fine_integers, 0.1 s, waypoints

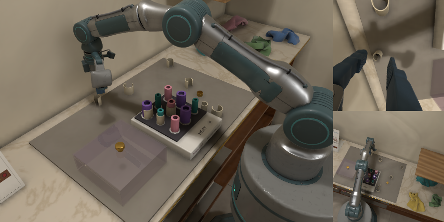R 751 -137 103, -1 0 -100, -68 73 1, 53. Camera 239 601 727, 23 -73 -65, -95 -31 1
75073,-13679,10257,11519,-29152,-122,5266

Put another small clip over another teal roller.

76627,-14017,8932,11006,-29444,-14,5265
